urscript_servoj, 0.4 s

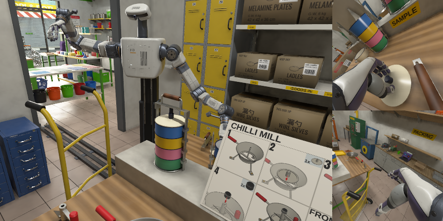R joints 71 106 -31 119 115 -70 31, 385 -384 587, 20 36 -91, 98 -4 20, 96, tips 15 -12 123, 21 106 124, 4 106 125, -13 107 122, -28 104 102. L joints -9 32 33 79 58 -53 -40, 428 594 31, 11 1 -99, -99 -5 -11, 39, tips 15 -20 124, 21 -73 125, 4 -74 125, -13 -74 122, -28 -76 109. Torso joints 835. Base. Camera 1531 521 638, -92 -21 -34, -23 97 2
servoj([1.2466, 1.8578, -0.5343, 2.0747, 2.0016, -1.2192, 0.5401]) # right
rq_move(0) # right
set_thumb([0.015, -0.012, 0.123]) # right
set_index([0.021, 0.106, 0.124]) # right
set_middle([0.004, 0.106, 0.125]) # right
set_ring([-0.013, 0.107, 0.122]) # right
set_little([-0.028, 0.104, 0.102]) # right
servoj([-0.1595, 0.5616, 0.5806, 1.3723, 1.0185, -0.9297, -0.7050]) # left
rq_move(153) # left
set_thumb([0.015, -0.020, 0.124]) # left
set_index([0.021, -0.073, 0.125]) # left
set_middle([0.004, -0.074, 0.125]) # left
set_ring([-0.013, -0.074, 0.122]) # left
set_little([-0.028, -0.076, 0.109]) # left
set_torso([0.835])
set_base([0.000, 0.000, 0.0000])

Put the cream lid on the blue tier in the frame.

servoj([1.2442, 1.8543, -0.5305, 2.0746, 1.9991, -1.2214, 0.5434]) # right
servoj([-0.1579, 0.5609, 0.5796, 1.3677, 1.0178, -0.9273, -0.7079]) # left
rq_move(175) # left
set_thumb([0.015, -0.025, 0.124]) # left
set_index([0.021, -0.068, 0.125]) # left
set_middle([0.004, -0.070, 0.125]) # left
set_ring([-0.013, -0.069, 0.122]) # left
set_little([-0.028, -0.071, 0.109]) # left
set_base([0.000, 0.000, -0.0001])
